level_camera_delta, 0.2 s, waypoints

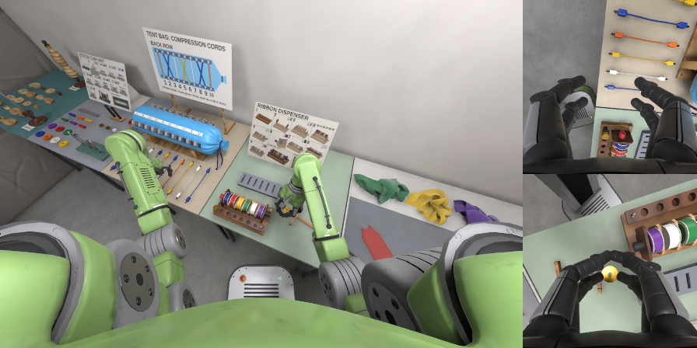R 98 679 254, -16 96 -21, -78 0 62, 0, tips 18 -3 146, 18 7 146, -18 17 145, -18 -18 145. L -420 627 365, -13 99 10, 28 -6 96, 69, tips 18 43 147, 18 -43 147, -18 -43 147, -18 43 147. Base. Head 0 57. Camera 814, 0 84 54, 100 0 0

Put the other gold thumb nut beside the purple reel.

R481504483498482501500t500514492i500479488m500479491r500521491 L500500500500500500501t500500500i500500500m500500500r500500500 E499500
